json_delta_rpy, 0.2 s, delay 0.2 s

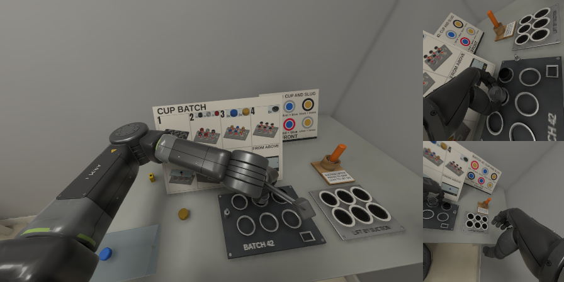R 300 -303 303, 0 0 -100, 100 0 0, 60, tips 15 10 124, 21 85 126, 4 85 125, -12 85 122, -27 83 111. L 409 -39 53, 0 0 -100, -90 43 0, 33, tips 14 -21 124, 24 -70 126, 7 -69 125, -10 -43 56, -22 -42 51. Base. Camera 156 25 461, 72 25 -65, 29 -96 -5

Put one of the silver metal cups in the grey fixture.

{"left": {"position": {"x": 0.3, "y": -0.4, "z": -6.0}, "grip": 0.19, "thumb": {"thumb_x": 1.7, "thumb_y": -7.6, "thumb_z": -2.1}, "index": {"index_x": -0.8, "index_y": 4.4, "index_z": -1.6}, "middle": {"middle_x": -0.1, "middle_y": 3.2, "middle_z": -0.8}}}
